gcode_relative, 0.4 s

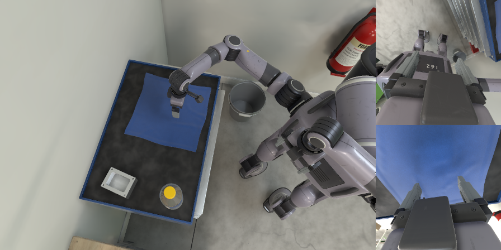R 416 -495 55, 2 -3 -100, -73 -68 0, 94. L 274 -55 293, 0 0 -100, 0 -100 0, 94. Camera 655 -55 1070, -20 -31 -93, -84 54 0

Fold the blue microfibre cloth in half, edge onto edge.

T1 G91 G1 X0.7 Y-0.2 Z-34.7 A0.1 B0.4 C0.0 S93.6
